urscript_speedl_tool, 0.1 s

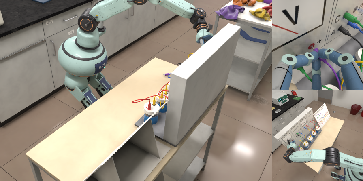R 412 762 1315, 19 49 -85, -92 40 3, 2, tips 0 -6 144, 10 3 146, -10 2 146. Base. Camera 984, 1 61 79, 100 -2 0

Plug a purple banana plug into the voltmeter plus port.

speedl(in_tool([0.000, 0.000, 0.000, 0.00, 0.00, 0.00]), a=5)
rq_move(254)
set_thumb([0.000, 0.000, 0.000])
set_index([0.016, 0.003, 0.011])
set_middle([-0.018, 0.001, 0.010])
set_base([0.000, 0.000, 0.00])
